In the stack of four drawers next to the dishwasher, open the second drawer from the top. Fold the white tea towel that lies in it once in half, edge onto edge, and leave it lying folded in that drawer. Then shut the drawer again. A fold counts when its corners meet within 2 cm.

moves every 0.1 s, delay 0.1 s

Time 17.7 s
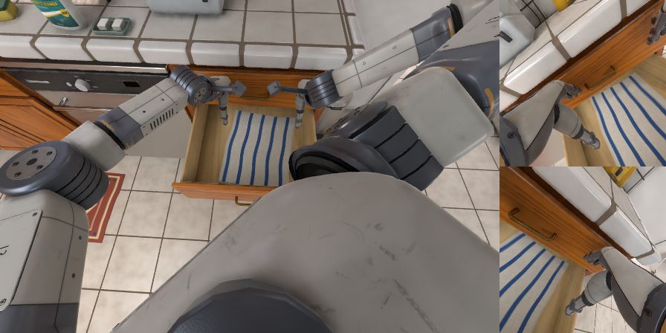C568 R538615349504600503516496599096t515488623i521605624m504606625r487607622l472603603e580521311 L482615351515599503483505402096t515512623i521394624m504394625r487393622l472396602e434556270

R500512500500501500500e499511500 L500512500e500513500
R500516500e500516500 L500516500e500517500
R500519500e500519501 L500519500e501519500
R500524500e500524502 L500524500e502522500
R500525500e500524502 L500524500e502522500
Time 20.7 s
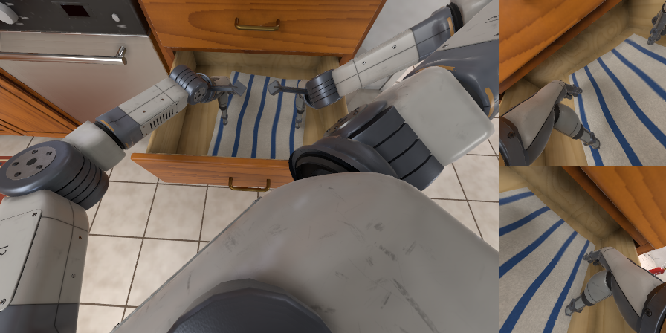C568 R538615348504600503517496598096t515488623i521605624m504606625r487607622l472603603e580520311 L482615351515599503483505402096t515512623i521394624m504394625r487393622l472396602e434556270

R500501500
L500501500
R499505498 L500505503
R498510495 L499510507e511513502
R497515493 L499515509e515516502
R498518492 L499518508500501500500
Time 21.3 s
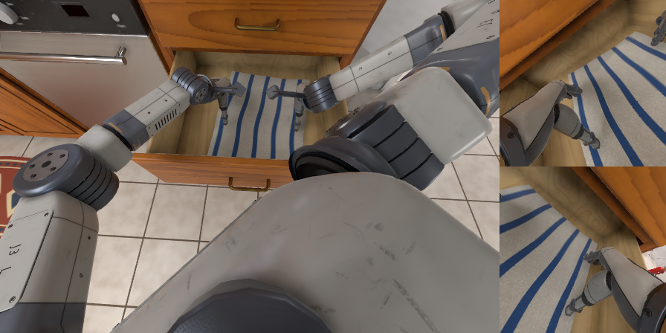C568 R537618347504600503517496598096t515488623i521605624m504606625r487607622l472603603e580523313 L482618353515599502483505402096t515512623i521394624m504394625r487393622l472396602e436558270

R499516495 L500516506
R499511498500501500500 L500512503
R500507499 L499508500
L499508499t500497501
Lt500496502
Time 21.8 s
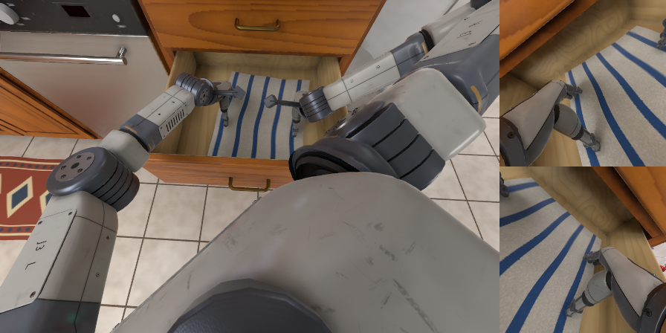C568 R537623346504600503518497598096t514487623i521605625m504606625r487607622l472603603e580529315 L482622356515599502482505402096t515515622i521394624m504394625r487393622l472396602e442562271

Rt502502501m500500501 Lt500495502
Rt502505502i500497501m500495501r500496500l500497502 Lt500492502i500503501m500503500r500504500l500502501
Rt501506502i500495501m500494500r500495500l500496502 L499506499t500491502i500505501m500505500r500505500l500503502
R500504499m500495500r500495500l500496502 L499504499r500505500
Rm500494500r500495500 Lt500490502i500506500m500506500r500505500
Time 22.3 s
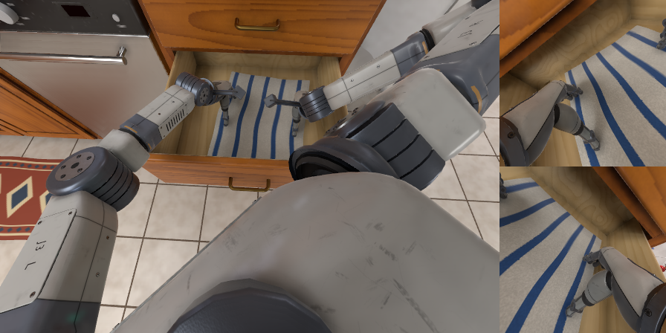C568 R537622346504600503518496598096t514487623i520600626m504602625r487602622l472599605e580528315 L482622356515599502482504402096t515512622i521399625m504396625r488398622l472398604e441562271

Rm500494501r500495500 Lt500491503i500505500m500506501r500505500l500503502
Rm500494500r500495500 Li500505500m500506501r500505500l500504502
Rt502501501i501505499m500495500r500495500l500503499 Li500505500m500506500r500505500
Rm500495500r500495500 L499504500i500505500r500505500l500502501
Rm500495500r500495500 Li500505500m500505500r500505500l500502501
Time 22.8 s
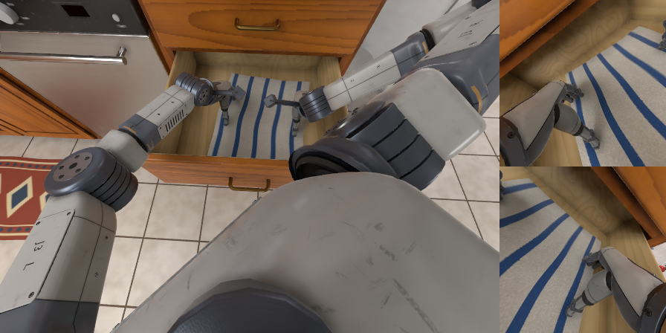C568 R537622346504600503518496598096t513487623i521599626m504596625r487594621l472600604e580528315 L482622356515599502482504402092t515512623i521407625m504403625r488406622l472402606e441562271

R501504499m500495500r500495500 Lt500499500i500505500m500505500r500505500l501502501
Rm500495500r500495500 Li500505500m500505500r500505500l501503501
Rm500495500r500495500 Li500505500m500505500r500505500l500504502
Rm500495500r500495500 L499504500i500505500m500505500r500505500
Rm500495500r500495500 Lt500499501i500505500m500505501r500505500l500510502
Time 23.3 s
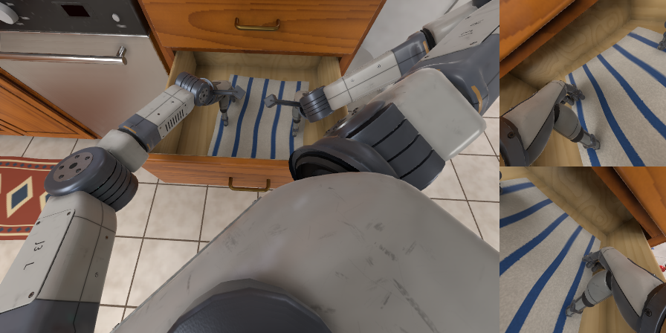C568 R537622346504600503518496598094t514487623i521601626m504590625r487585621l472600605e580528315 L482622356515599502482505402086t515513622i521416625m504409625r488414622l472407608e441562271

Rm500495500r500495500 Li500505500m500505500r500505500l500508501
Rm500495500r500495500 Li500505500m500505500r500505500l500506500
Rm500495500r500495500 L499504499i500505500m500505500r500505500l500504500
R500503499m500495500r500495500 Li500505500m499505500r500505500l500505500
Rr500495500 Li500505500m499505500r500505500l500505500
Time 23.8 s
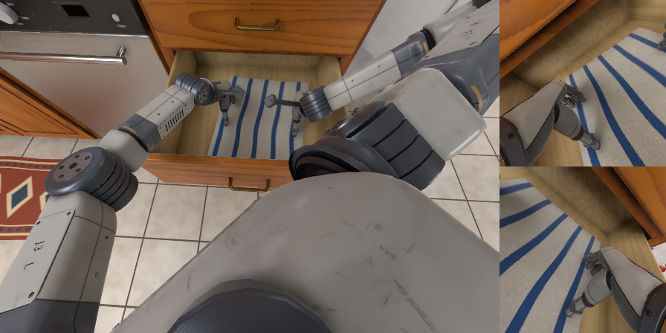C568 R537622346504600503518496598093t514486622i521601626m504588625r488577622l472600605e580528315 L482622356515599502482505402079t515513623i521424625m504414625r488422622l472419609e441562271

Rt501507502m499500500r500499500l500499500 L499503499i500505500m500505500r500505500l500505500
Rt501519505i500496501m500497500r500514500 Li500505500m500505500r500505500l500505500
R501503499t502534505i499488503m500493499r500515500l500498501 Li500505500m500505500r500505500l500505500
Rt503548502i499481503m500488498l499497501 Li500505500m500505500r500505500l500505500
Rt503542500i499484502l499497501 Li500505500m500505500r500505500l500505500
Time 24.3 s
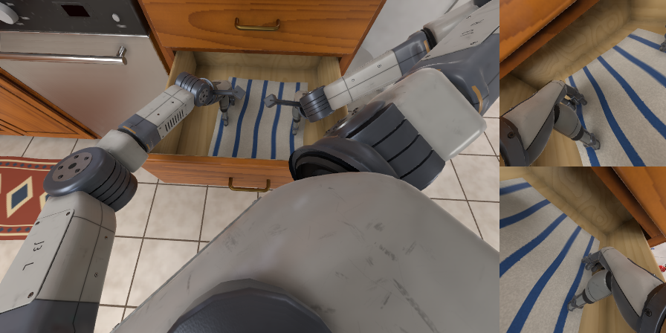C568 R537622345504600503518497598073t513500626i521594628m504582625r488589622l473596607e580528315 L482622356515599502482505402072t515513623i521431625m504419625r488430622l472426609e441562271

Rt503533496i500489500m500495499r500499500l500497501 L499503500i500505500m500505500r500505500l500505500
R501506501t502521495i500495499m500497500r500497500l500497501 Li500505500m500505500r500505500l500505500
Rt503527486i500479492m501478498r500488500 Li500505500m500505500r500505500l500505500
R501505498t503530484i500469489m501467496r500477500 Li500506500m500505500r500505500l501505500
Rt502521489r500470500 Li500506500m500505500r500505500l501505500
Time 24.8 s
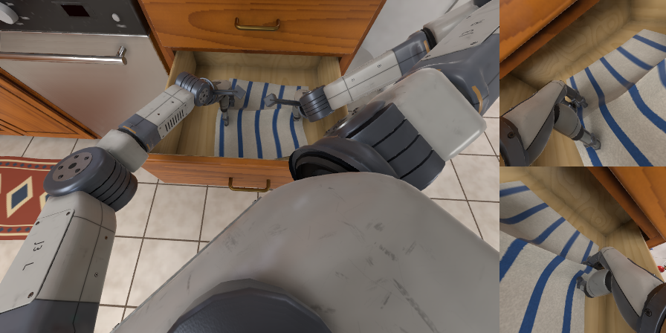C568 R537622346504600504518495598005t517546619i520568627m505564624r488581622l473587610e580528315 L482622356515599502482505402066t516514623i521439626m504427625r488437622l472435609e441562271

Rt502516492i500484493 L498502499i500506500m500505500r500505500l500505500
Li500506500m500505500r500505500l500505500
R501503498t502518491i500484494m500482493 Li500507500m500505500r500505500l500505500
Rr500497499 Li500507499m500505500r500506500l500505500
Rt502519490i500484494m501482493r500496499 Li500507498m500505500r500506500l500505500
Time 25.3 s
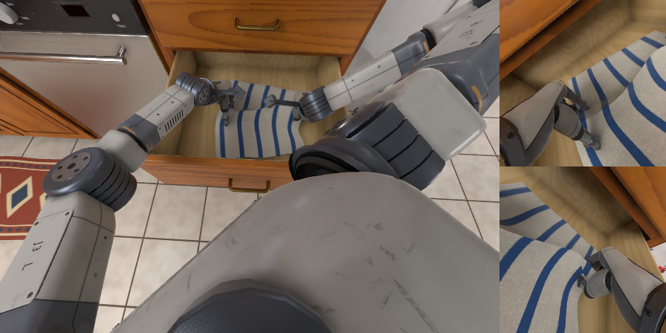C568 R537622346504600504517495598001t517545619i520564625m503558627r487557622l473586610e580528315 L482622356515599503482505402058t516514623i521447626m504434626r488445622l472443609e441562271

Rt502520490i500483494m502482493r500496499 Lm500505500r500506500l500505500
R501503499 Lm500506500r500505499l500505500
Ri500482493r500496499 Lm499506499l500504500
Rt502521489m504482492 Lm499506499
Lm500506500r500501500
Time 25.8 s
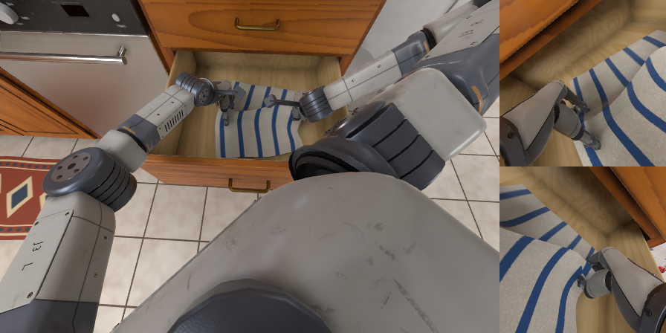C568 R536622346504600504517495598000t517545620i520564625m501556627r487555622l472586610e580528315 L482622356515599503482505402051t516514623i521452625m504442625r488452621l472450609e441562271

Rr501497499 L498502500m500505500
R501502499 Lm500506500
Ri500481493 Lm500506500
Rr500497499 Lm500506499
Lt499484504i499505498m501503498
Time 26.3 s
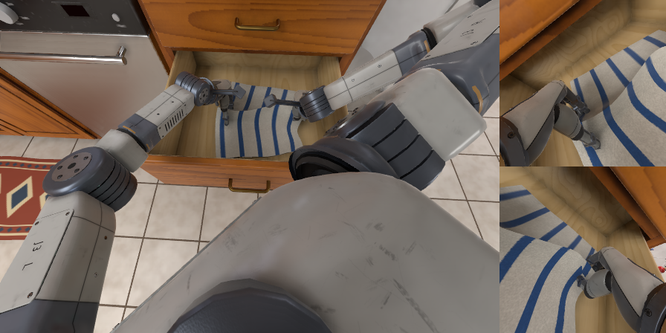C568 R536622346504600504517496598000t517545620i520564625m501555628r487554622l472587610e580528315 L482621356515599503482505402046t516513623i521453625m504450626r488453621l472451609e441562271

Rt502522489 Lt500468504i498513494m501505496
Rm505482492r500497499 Lt501455501i498518491m501508495
R501503499 L498503500t501460498
Rr500497499 Lt501473496
Rt502523488i500480492 Lt502462485m500505499
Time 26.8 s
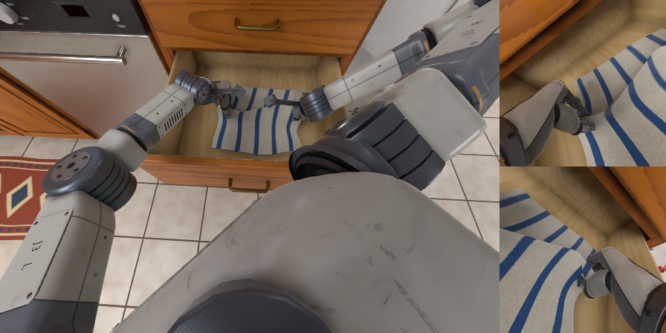C568 R537622346504600504517496598000t517545620i520564625m500555628r487553622l472587610e580528315 L482621356515599502482505402006t517483627i519465619m505459620r488453621l472451609e441562271

hold
hold
hold
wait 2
R501502498 L499501499
hold
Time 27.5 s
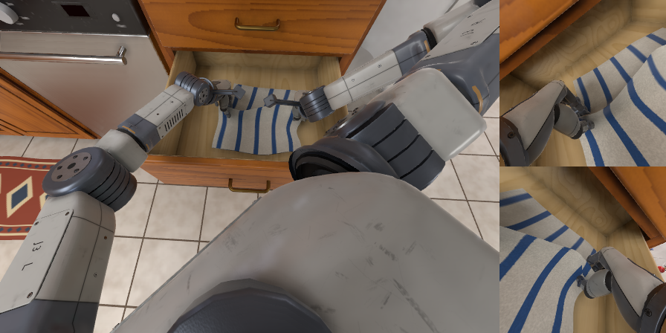C568 R537622346504600504517496598000t517545620i520564625m500554628r487553622l472587610e580528315 L482622356515599502482505402004t517481625i520463620m505461621r488453621l472451609e441562271

Lt502466488
hold
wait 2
Re504504497
hold
Re503506497
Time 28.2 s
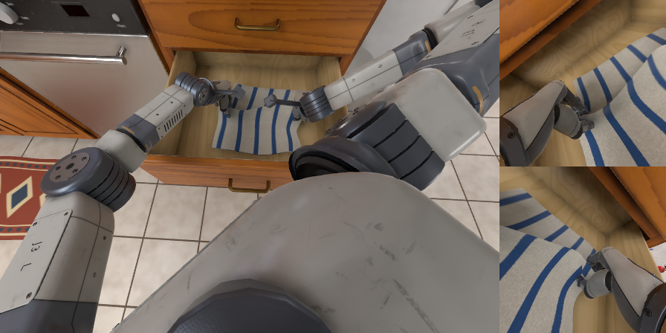C568 R537622346504600504517496598000t517545620i520564625m500554628r487553622l472587610e580529314 L482621355515599503482505402003t517480624i520462620m505461621r488453621l472451609e440562271

Re504507496
Re505508495
R501502499499500500500
Re503506496 L499502500
hold
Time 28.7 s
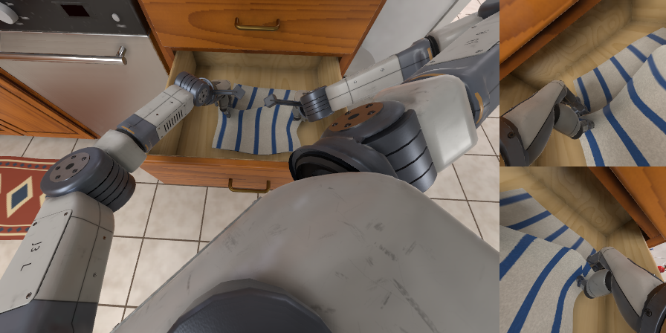C568 R537622346504600503517496598000t517545620i520564625m500554628r487553622l472587610e582531312 L482622355515599503482505402003t517480624i520462621m505461621r488453621l472451609e440562271

R500501499498501500500e504505496 L499500499499500501500
R499496497496500500500e505501493 L498496498498500501500
R498489494493500501500 L497489496497500501500
R496480490489500502500 L495480492494499501500
R494472488485500503500m505482491 L494474490492499501500
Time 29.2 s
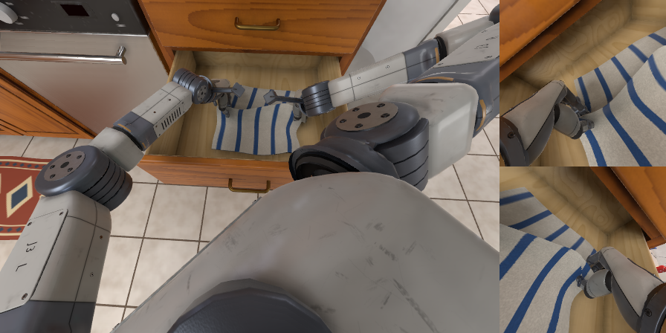C568 R536618343503600495517504598000t518544620i520564625m500554628r487552622l472587610e586529307 L481618354514599499483501401003t517480624i520462621m505461621r488453621l472451609e438559271

R492469487483499503500r501497500 L493472489491499501500
R491469486483499503500 L492471487491499501500
R491470483482499503500 L491471484491498501500
R490471480483498502500t502525487 L490472480491498501500e485479497
R488472478484498502500 L489474476492498501500
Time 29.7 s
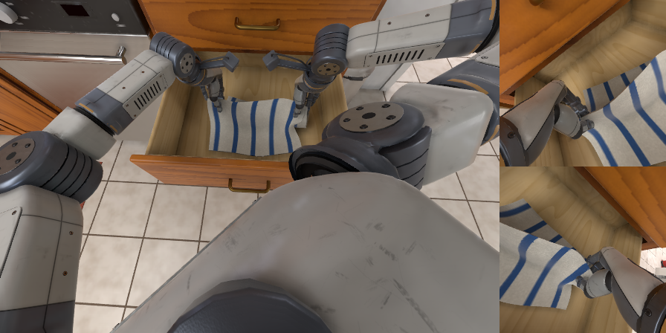C568 R532603335499595468514532594000t518544621i520563625m502553628r488550622l472587610e588524301 L476604347512598485486487402003t517480624i520462621m505461621r488453621l472451609e433551271

R486474475485498502500 L486475473492498501500
R486477474487498502500 L485478470492498501500
R485479472488497501500 L485479467492498500500
R485480472489497501500 L484481465492498500500
R485481473490498501500 L485482466493498500500
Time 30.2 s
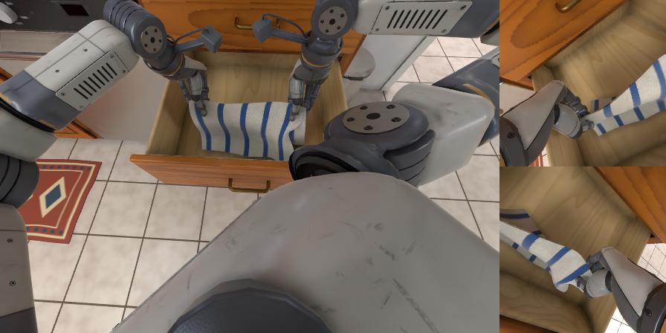C568 R523587319498582443508557582000t518543621i520563625m502553628r488550622l472587610e587527303 L468590329511595471490472405003t517480624i520462621m505461621r488453621l472451609e418541264

R486482474490498501500 L486483468494498500500
R488485478491498500500 L488486473494498500500
R491490485494499500500 L491490481495499500500e491490491
R495495492497499500500 L495494490497499500500
R498498497 L498498496
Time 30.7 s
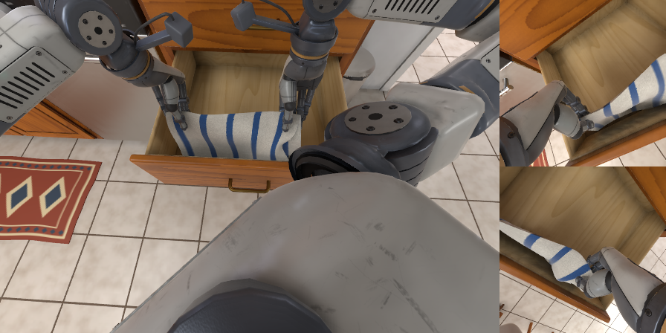C568 R518580307499574433505567574000t518543621i520563625m502553628r488550622l472587610e584530309 L462583315512592463494464407003t517480624i520462621m505461621r488453621l472451609e411538257

R500500499499500500500
R500500500
hold
hold
hold
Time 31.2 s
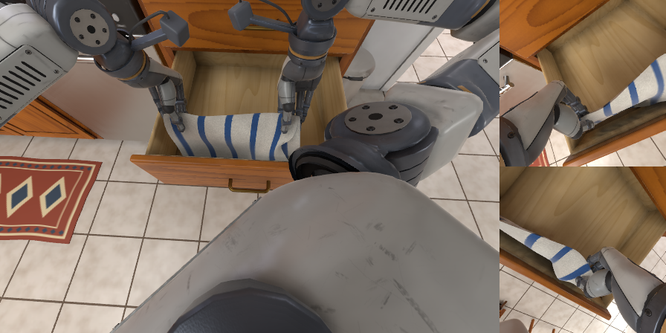C568 R517579306499573432505568573000t518543621i520563625m502553628r488550622l472587610e584531310 L461582314512592462494463407003t517480624i520462621m505461621r488453621l472451609e411537257

hold
hold
hold
hold
hold
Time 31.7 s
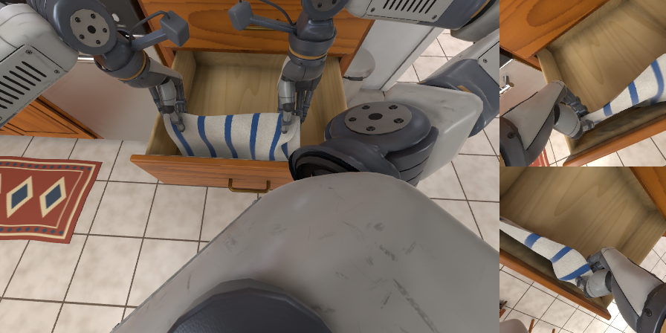C568 R517579307499573432505568573000t518543621i520563625m502553628r488550622l472587610e584531310 L461582314512592462494463407003t517480624i520462621m505461621r488453621l472451609e411537257

hold
hold
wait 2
R500504503501500500500 L500504503501500500500
R501509506503500500500 L500509506502500500500
R501515512505500500500 L501514512504500500500
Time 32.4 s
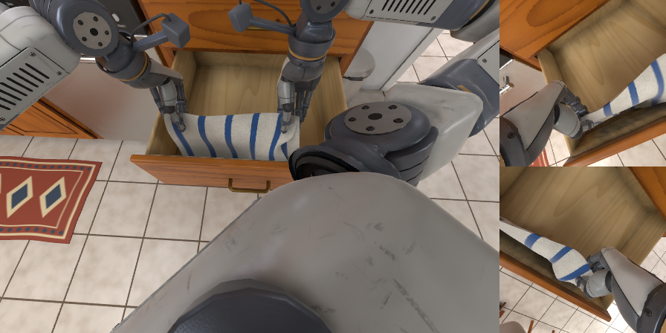C568 R517580307499574433505567574000t518543621i520563625m502553628r488550622l472587610e584531310 L461584315512592463494464407003t517480624i520462621m505461621r488453621l472451609e411537257

R501519517508500500500e500503500 L501518518506500500500
R501517523511500499500 L501517524508500500500
R501514528512500499500 L501514529509500499500
R502514530513500499500 L502513531510500499500
R502515530513500499500 L502513531510500500500
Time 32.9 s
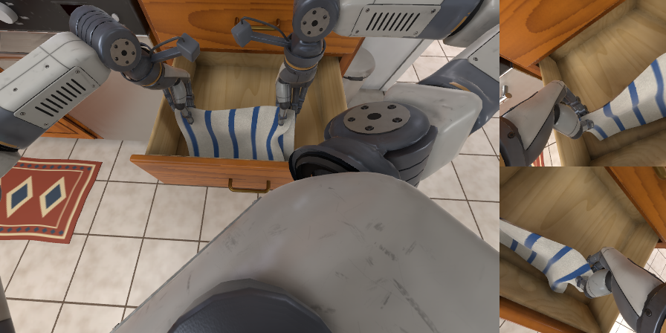C568 R518590322501586449505551586000t518543621i520563625m502553628r488550622l472587610e584531310 L462593330513597478494478403003t517479624i520461621m505460621r488453621l472451609e415544260

R502516529513500499500r500499499 L501515530510500500500
R502519526513500500500 L501518528509500500500
R502522524512500500500 L501520525509500500500
R502524522511501499500 L501523523509500499500
R501525519509501499500 L501525521508500499500
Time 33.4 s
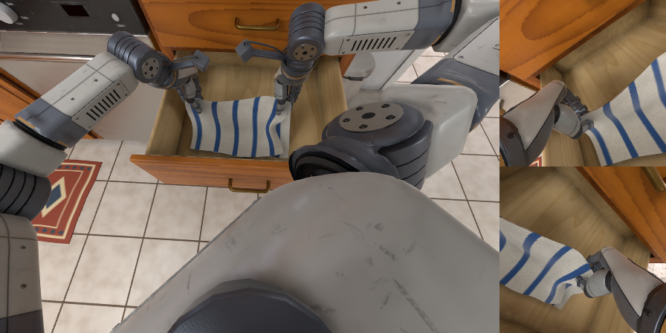C568 R519601335502594467506533594000t518544621i520564625m502553628r488550622l472587610e583532311 L463602344513599492493493400003t517479624i520461621m505460621r488453621l472451609e420550264

R501526518509500500500 L501526519507500500500
R501526519509500500500 L501525519507500500500e513512505
R501524519509500500500 L501523519507500500500
R501520518508500499500i500479492 L501519519506499500500
R501515518507500499500 L501515518505499500500
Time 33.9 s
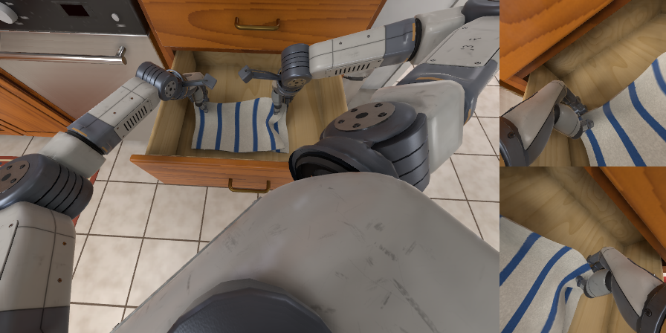C568 R520615347503599484506516599000t518544620i520564625m502553628r488550622l472587610e579538316 L464616356514599506494507400003t517478624i520460622m505460622r488453621l472451609e429559267

R501511515505500500500 L501510516504500500500
R501507511504500500500 L501506512503500500500
R501504506 L500503506
L500502502
hold
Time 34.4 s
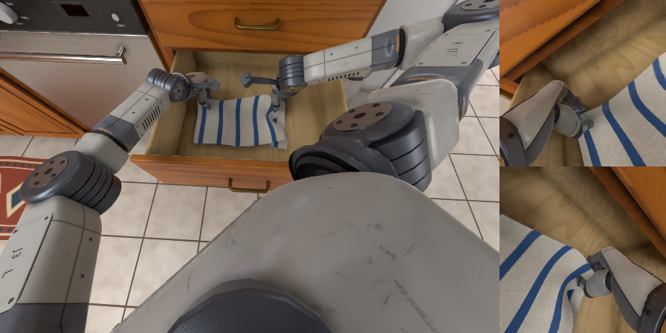C568 R520619353503599489506511599000t518544620i520564626m502553628r488550622l472587610e578540318 L464619361514598510494511401003t517478624i520460622m505459622r488453621l472451609e435561269

L500500500
Ri500480492 Lt501469490r500499500
R500500500501501500500t500512495i501488496m502493495r500505500l501500500 Lt500477494i500500499m499493501r499491502l498493502
R500500500502501500500t497488503i501505500m501512498r497524503l500498500 Lt499495499i501478504m499476504r499481502l498478502
R500501498503500500500t497470504i501516500m502524498r499528501l500496500 Lt498510501i501462505m499467504r499472500l500470500
R500501497503500500500t496466504i500518500m502523497r500519500l500498499 Lt498516501i500465501m500469501r501479499l502478499
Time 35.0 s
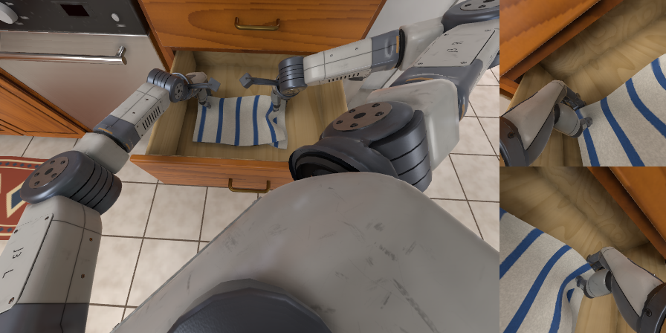C568 R520619353503600491507509599009t518540622i521566625m503561627r486565624l472585610e578540318 L464619361514598510494511401013t516472623i521446625m504443625r487439623l470436612e435561269

R501501496503500500500i500512500m501516498r501507498l501499499 Li500480499r501490499
R501502496503500500500t499492500r501505498 L500500501t500504500r501492499l501494498
R501502496m500502500 Lt500501500i500499500m500498500l501496499
R501501497502500499500
R501501497503500499500
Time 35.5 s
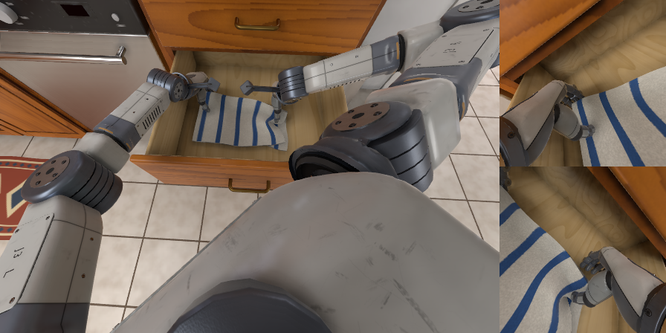C568 R520620351503600496506504600054t515512625i521582626m504582625r487581622l473583609e578540318 L464619362514598510494511401054t515488624i521418625m504419625r488419622l472416609e435561269

R501501496503499500500r500501500 L500499500
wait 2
R500501500
hold
R500500500
R500496502501500500500 L501498502502500500500
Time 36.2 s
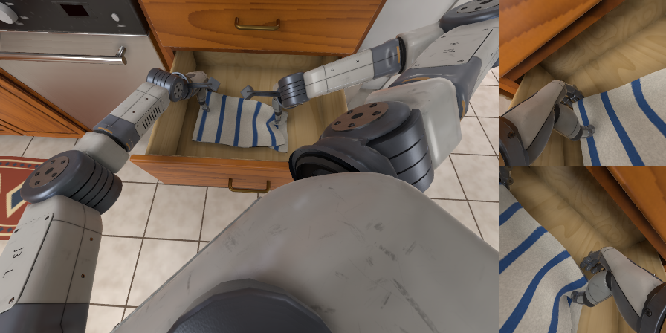C568 R521620350503600499506500600054t515513624i521582626m504582625r487582621l473583609e578540317 L464619362514598510494511401054t515488624i521418626m504419625r488418621l472416609e435561269

R501493505502500500500 L501495505504500500500
R501492511503500500500 L501492507505500501500
R501493516504500500500 L501491507506500501500
R501496518505500500500 L502492507507500501500
R501499518506500500500 L501495507506499501500
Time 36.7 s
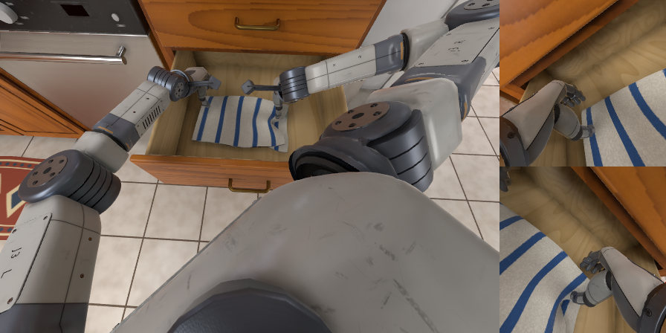C568 R521616355504600504506495600055t515512625i521582626m504582625r487582621l473583609e579539317 L465615365513597519494519402054t515488624i521418626m504419625r488418621l472416609e435561269

R501503517506500499500 L501499508507499501500
R501506514506500499500 L502504509507500501500
R501507513505500500500 L502506509506500501500
R501506513504500500500 L502506508506500501500
R501504512503500500500 L500506506505500501500
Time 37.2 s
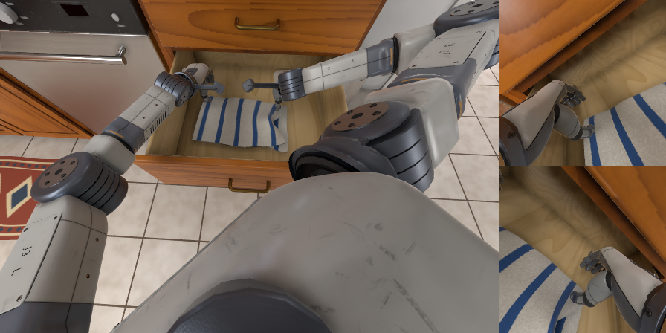C568 R522618363504599514506486599055t515512625i521582626m504582625r487582621l473583609e577541318 L465615370511595529494530405054t515488624i521418626m504419625r488418621l472416609e437563269

R500501509502500500500 L500504503504500500500
R500495504500500500500t500501500 L500497498
R500489499497500500500 L500489492
R500483494494501500500 L499480486
R500479491492501500500 L498476482501500500500
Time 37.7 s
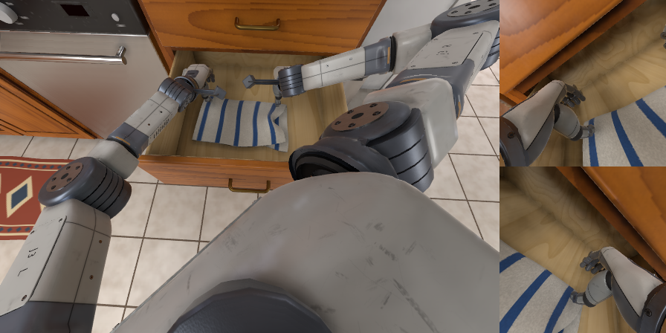C568 R522617367504599514506485599055t515512625i521582626m504582625r487582621l473583609e577541318 L466615370511593535494536407054t515488624i521418626m504419625r488418621l472416609e436565268

R499477487489500501500 L498473480503502501500e470495485
R499477483486500501500 L499474479505503501500e472496484
R498479481484500501500 L499477479506504501500
R498482480483500501500 L499480480506505500500
R499485483485500501500 L499484484506505500500
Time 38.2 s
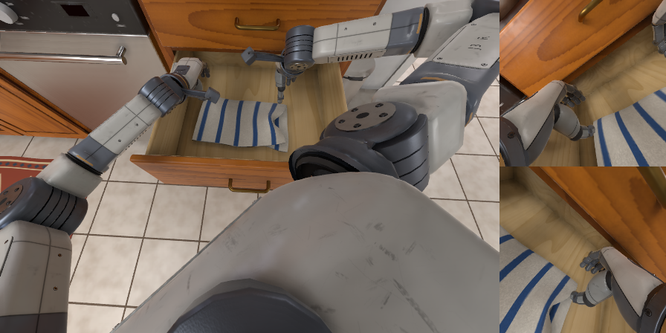C568 R522605358503600492507508599054t515512625i521582626m504582625r487582621l473583609e581535315 L465601359511590541490543410054t515488624i521418626m504419625r488418621l472416609e421564259

R499489487489500501500 L499487488505503500500
R499495493494500500500 L500493494
R500498498 L500499498500501500500
hold
hold
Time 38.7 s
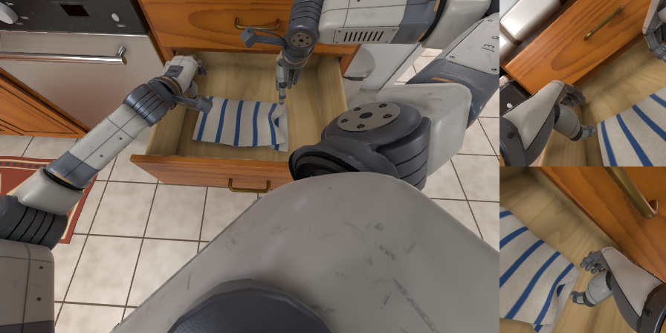C568 R521600352502597476506524597054t515512625i521582626m504582625r487582621l473583609e581534314 L464595354513587547486549414054t515488624i521418626m504419625r488418621l472416609e415565254

R503505497502504499500t500494500i500506500m500506500r500506500l500506500
R506509493505509498500t500482500i500518500m500518500r500516500l499516496
R509512490507513496500t500477499i500522499m500522500r500523500l499518493
R510514488507515495500t500483498m500517500l500513494
R510515488507516495500i500506498
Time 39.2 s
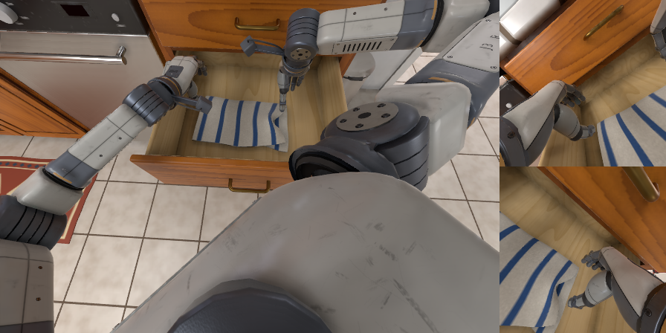C568 R524603350503598481518518597088t515496625i521599626m504598626r487598622l472598606e581534314 L464595354513587547486548414054t515488624i521418626m504419625r488418621l472416609e415565254

R510514488506516495500
R509514488506516494500i500501500
R509515489506515493500
R507517490506512494500
R505518492506509495500
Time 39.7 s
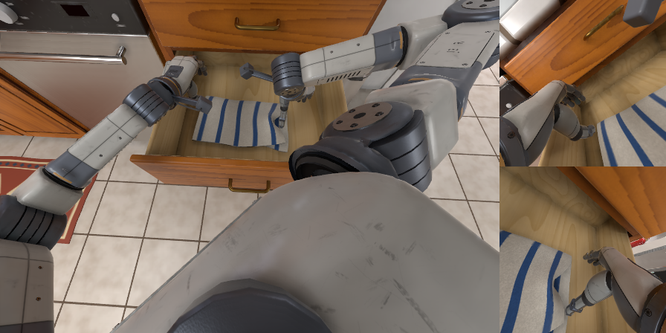C568 R529612343510599492548503588096t515488623i521606624m504606626r487606622l472604602e577541319 L464595354513587547486548414054t515488624i521418626m504419625r488418621l472416609e415565254

R503517495505505495500
R500514498504502497500
R499511499503500498500
R500510498502500498500
R500506499
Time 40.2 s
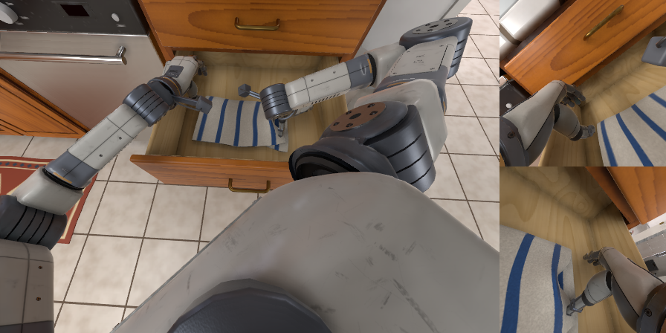C568 R530620341516599500555491583096t515488623i521606624m504606626r487606622l472604602e572550322 L464595354513587547485548414054t515488624i521418626m504419625r488418621l472416609e415565254

hold
Rt501500500
hold
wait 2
R501502497
R502502494t502500500
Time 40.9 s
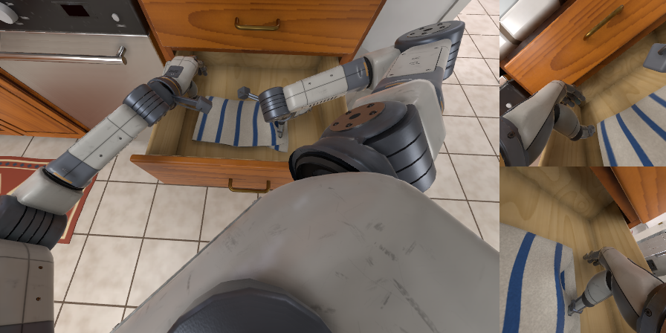C568 R530621341516599500555491583096t514488623i521606624m504606626r487606622l472604602e572551322 L464595354513587547486548414054t515488624i521418626m504419625r488418621l472416609e415565254

R503502490
R503502488
R504503489t499498499
R504503489t498498499
R504502489t497498499
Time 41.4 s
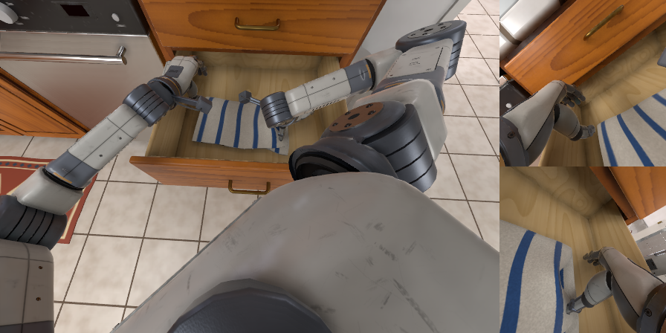C568 R531620337516599500556491583096t518489623i521606624m504606626r487606622l472604602e572551322 L464595354513587547486548414054t515488624i521418626m504419625r488418621l472416609e415565254

R503502492t496498499
hold
Rt496500500
Rt497501500
Rt497502500
Rt498503500
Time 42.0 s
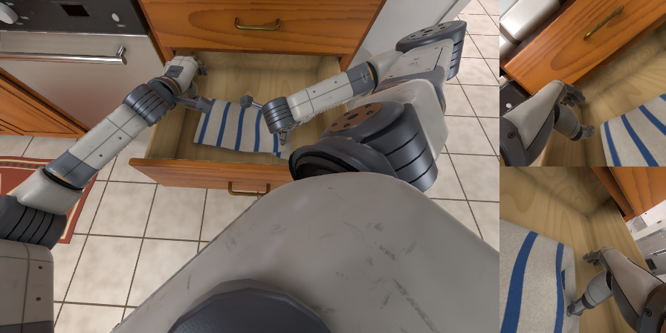C568 R532620334516599500556490583096t515487622i521606624m504606626r487606622l472604602e573551322 L464595354513587547486548414054t515488624i521418626m504419625r488418621l472416609e415565254

Rt498504501
Rt499505501
hold
hold
hold
hold
hold
Rt500503501
hold
hold
hold
Rt501503501
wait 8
Rt501502500
hold
